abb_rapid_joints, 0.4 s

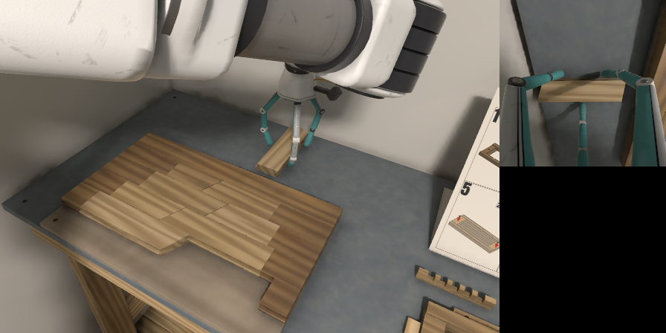R joints 61 43 -74 48 -103 73 58, 629 -388 20, 0 0 -100, -59 81 0, 88, tips 0 -50 199, 44 25 199, -44 25 199. Torso joints 491. Base. Camera -84 -363 563, 76 7 -65, 12 -99 3
MoveAbsJ [61.4,43.0,-73.7,48.2,-103.4,73.3,57.9], vmax, fine, tool0;
g_MoveTo 88.0;
Set_thumb [0.0,-50.4,199.3];
Set_index [43.6,25.1,199.2];
Set_middle [-43.8,25.1,199.2];
Set_torso [490.9];
Set_base [0.0,0.0,0.0];

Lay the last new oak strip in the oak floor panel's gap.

MoveAbsJ [60.9,42.5,-73.7,47.2,-103.4,72.5,57.4], vmax, fine, tool0;
g_MoveTo 88.1;
Set_thumb [0.0,-50.6,199.3];
Set_index [43.9,25.1,199.2];
Set_middle [-43.6,25.6,199.1];
Set_base [0.0,0.1,0.0];
